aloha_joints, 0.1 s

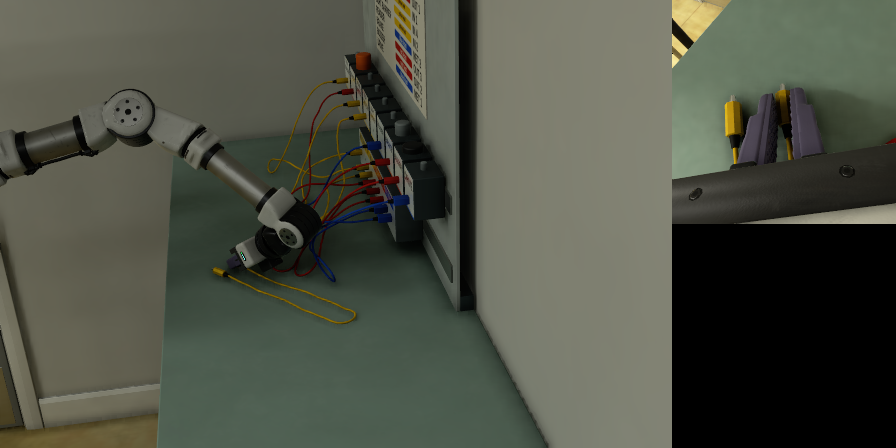R joints -6 107 144 64 57 109 -166, 748 2 15, -52 63 -57, 77 64 0, 12. Torso joints 605. Base. Camera 756 -1662 871, 10 90 -43, 99 -14 -6
[-0.098, 1.870, 2.516, 1.113, 0.996, 1.907, -2.889, 0.11, 0.605, 0.000, 0.000, 0.000]

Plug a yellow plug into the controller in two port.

[-0.103, 1.886, 2.513, 1.122, 0.993, 1.912, -2.886, 0.00, 0.604, 0.000, 0.000, 0.000]
